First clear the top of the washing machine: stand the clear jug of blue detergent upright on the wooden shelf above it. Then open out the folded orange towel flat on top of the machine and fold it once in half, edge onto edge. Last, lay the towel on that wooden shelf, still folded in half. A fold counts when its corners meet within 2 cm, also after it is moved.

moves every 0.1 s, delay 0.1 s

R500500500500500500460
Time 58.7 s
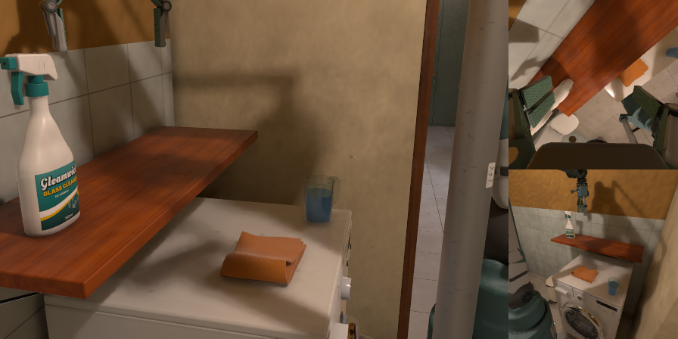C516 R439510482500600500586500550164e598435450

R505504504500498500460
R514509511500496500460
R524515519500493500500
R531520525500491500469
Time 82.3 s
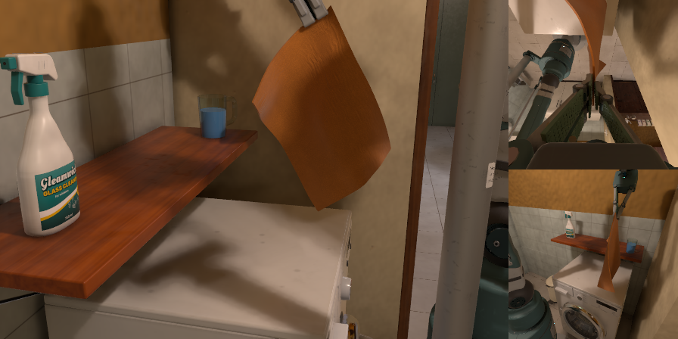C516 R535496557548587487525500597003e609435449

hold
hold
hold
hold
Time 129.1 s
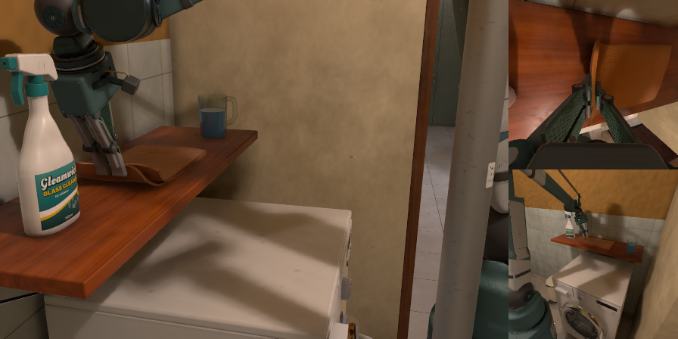C516 R432565489509594533524466591006e575439450

hold
hold
hold
hold
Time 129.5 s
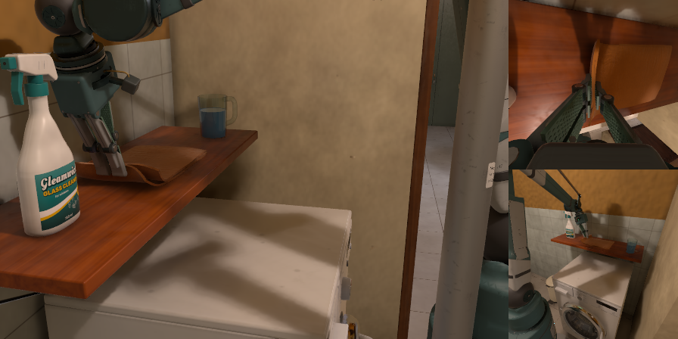C516 R432565489509594533524466591006e575439451

R500500500500500500520
hold
hold
hold
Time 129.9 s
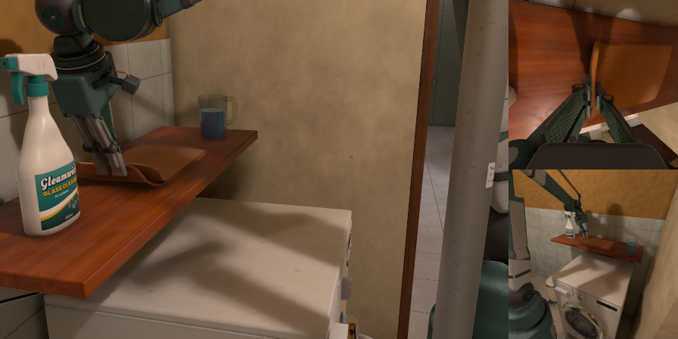C516 R432565489509594533524466591007e575439451

hold
hold
hold
hold
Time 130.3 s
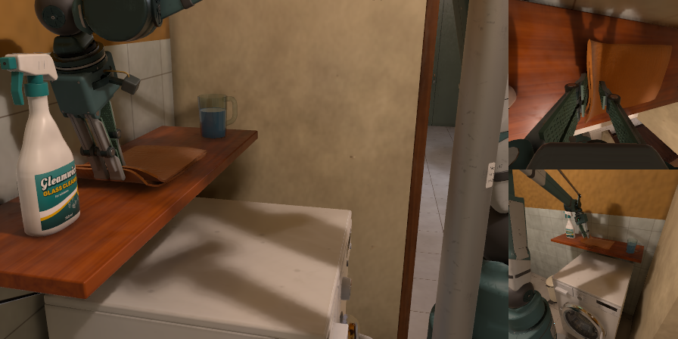C516 R432565489509594533524466591026e575439451

hold
R500499499500500500540
R498493491500500500540
R496485483500500500540
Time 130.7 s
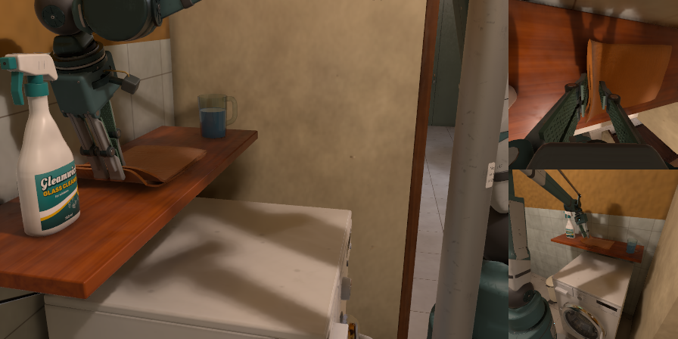C516 R432564488509594533524466591026e575439450

R498472481498500501540
R503462484496500501540
R513457494493500502540
R521458503491500502526
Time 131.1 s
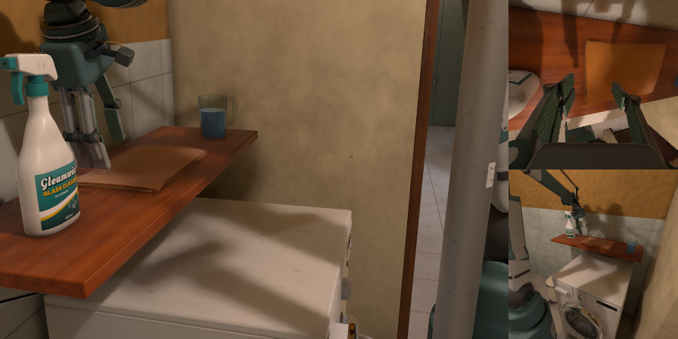C516 R432551481508595529524470592089e580438449

R533465512490500503500
R539475514491500503500
R546481517491500502500
R545484516492500502500
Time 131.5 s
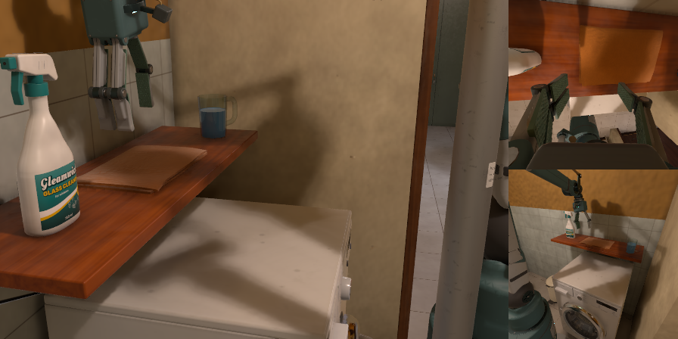C516 R445538485504599517525483595110e599435449

R545485518492500501500
R541485515493500501500
R532489512495500500500
R523492508497500500500
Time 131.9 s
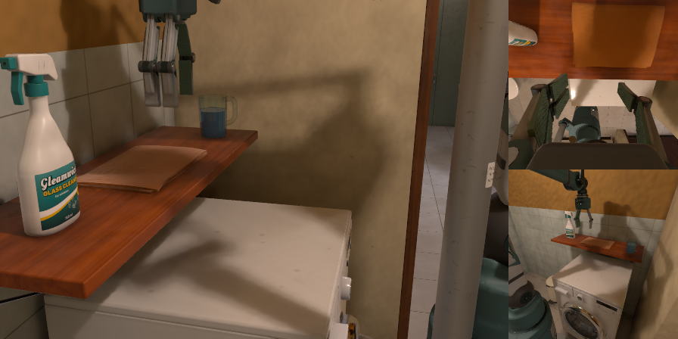C516 R466530492499600502525498597110e618435445

R511497505499500499500
R504499501
hold
hold
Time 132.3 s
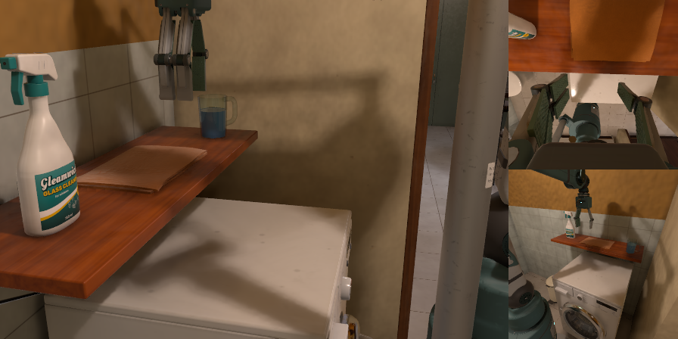C516 R470529494499600500525500597110e623435443

hold
hold
hold
hold
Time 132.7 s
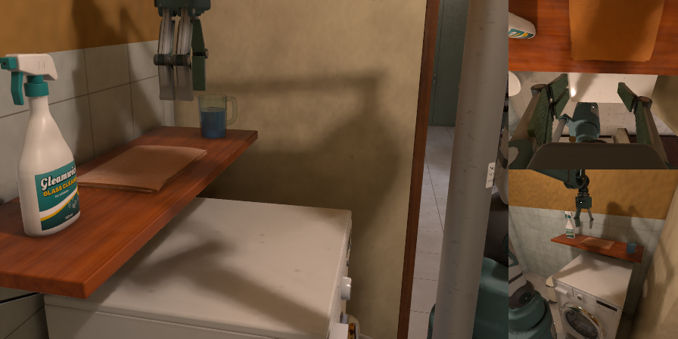C516 R470529494500600500525500597110e623435443

hold
hold
hold
hold
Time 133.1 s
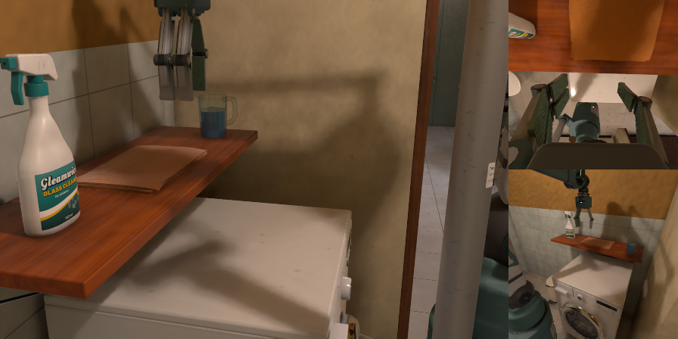C516 R470529494500600500525500597110e623435443

hold
hold
hold
hold
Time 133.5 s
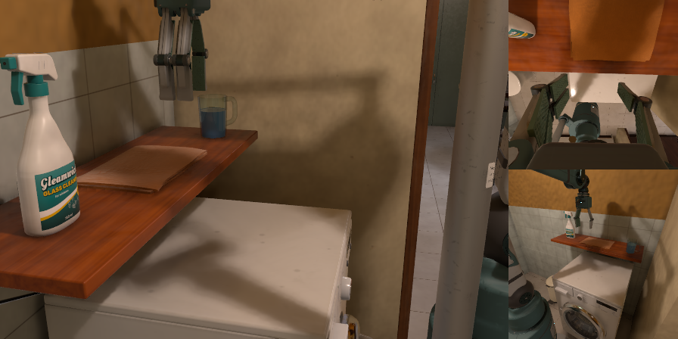C516 R470529494500600500525500597110e623435443

done
